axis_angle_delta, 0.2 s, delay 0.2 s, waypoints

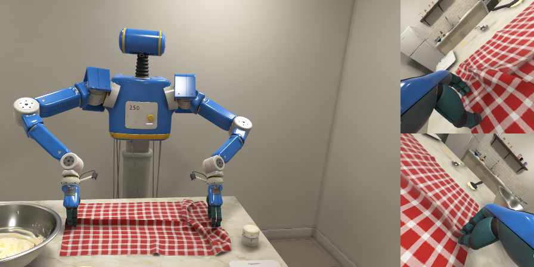R 569 -264 20, 0 0 -100, 100 -1 0, 0, tips 15 36 125, 21 49 125, 6 48 125. L 596 263 24, 0 0 -100, -100 0 0, 54, tips 15 -12 124, 21 -81 125, 4 -82 125. Base. Camera 1777 -112 672, -94 24 -23, 22 97 8

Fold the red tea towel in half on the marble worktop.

right position: 0.0 0.0 0.0; rotation: -0.38 0.72 -0.58 0.4; thumb: 0.5 3.8 -1.9; index: -0.4 -2.5 -1.3; middle: -0.1 -1.0 -0.6
left position: 0.0 -0.1 -0.3; rotation: 0.62 -0.78 0.12 0.1; gripper: 5.5; thumb: 0.0 0.0 0.0; index: 0.0 0.0 0.0; middle: 0.0 0.0 0.0
base: 0.0 -0.1 0.0
